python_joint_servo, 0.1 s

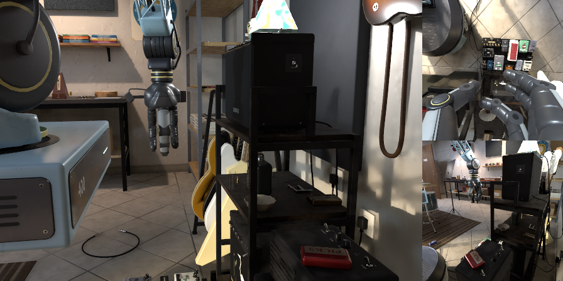R joints -62 31 8 112 -7 37 -16, 284 561 202, 0 0 -100, 0 100 0, 52, tips 0 -39 176, 30 31 178, 0 37 178, -30 -17 163. Torso joints 311. Camera 251 -440 382, 16 97 -17, 99 -17 -1
arm.servo_j([-1.076, 0.542, 0.143, 1.962, -0.123, 0.646, -0.273])
arm.gripper.move(0.052)
arm.move_thumb(0.000, -0.039, 0.176)
arm.move_index(0.030, 0.031, 0.178)
arm.move_middle(0.000, 0.037, 0.178)
arm.move_ring(-0.030, -0.017, 0.163)
torso.move(0.311)

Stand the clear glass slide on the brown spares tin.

arm.servo_j([-1.075, 0.535, 0.145, 1.959, -0.121, 0.656, -0.275])
arm.move_thumb(0.000, -0.039, 0.175)
arm.move_index(0.030, 0.030, 0.178)
arm.move_ring(-0.030, -0.020, 0.159)
torso.move(0.286)
